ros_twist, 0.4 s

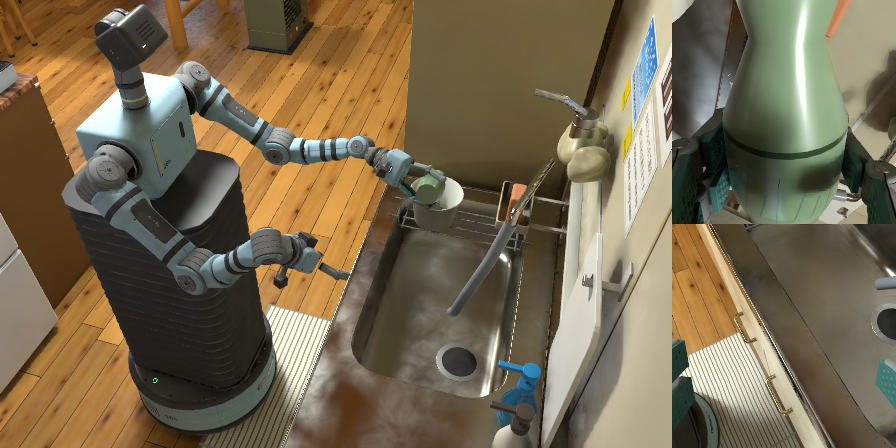R 542 -140 990, 33 61 -73, 88 -47 0, 120. L 729 161 1000, 93 -32 -17, 28 33 90, 65. Camera 880 -1049 2054, -23 68 -70, 95 31 -2

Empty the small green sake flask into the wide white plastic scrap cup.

right_twist: {linear: {x: 0.000, y: 0.000, z: 0.000}, angular: {x: 0.00, y: 0.00, z: 0.00}}
right_gripper: {position: 0.120}
left_twist: {linear: {x: 0.028, y: 0.041, z: 0.026}, angular: {x: -0.63, y: 0.19, z: 0.20}}
left_gripper: {position: 0.056}
